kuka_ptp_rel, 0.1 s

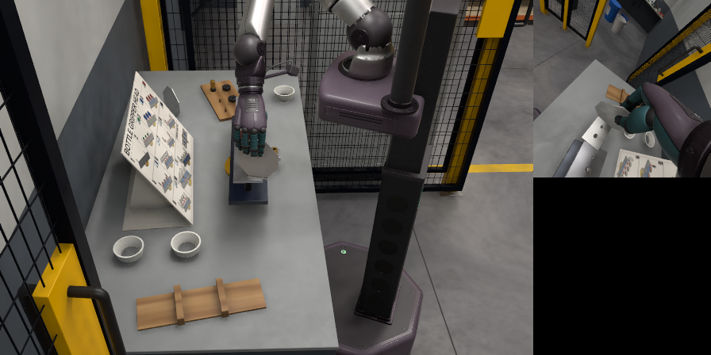R joints 13 54 68 125 -39 20 -39, 240 319 269, -1 0 -100, -39 92 1, 0, tips 15 40 124, 19 53 126, 4 52 125, -12 48 122, -28 49 110. Torso joints 859. Base. Camera -146 1282 1033, 27 -72 -63, -93 -36 0

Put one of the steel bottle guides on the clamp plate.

PTP_REL {A1 2.34, A2 1.76, A3 0.99, A4 -0.91, A5 0.04, A6 3.05, A7 -3.25}
GRIP(0.3)
